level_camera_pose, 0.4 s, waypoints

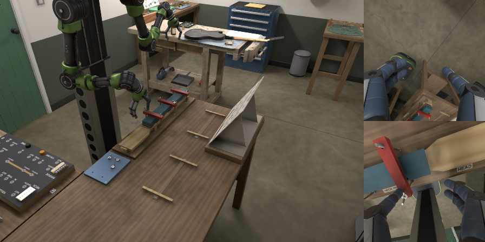R -216 804 1240, 0 100 0, -65 0 -76, 82, tips 0 -51 145, 12 48 147, -12 48 146. L -56 640 2074, 0 100 0, 100 0 2, 71, tips 0 45 145, 12 -43 146, -12 -44 146. Base. Camera 1787, 1 57 82, 100 -2 0
R446701560500600500435500424082t500500500i500500500m500500500 L486660768500600500600500502071t500500500i500500500m500500500 B500500500

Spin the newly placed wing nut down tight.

R443701558500600500435500424069t500503500m500501500 Lt500501499
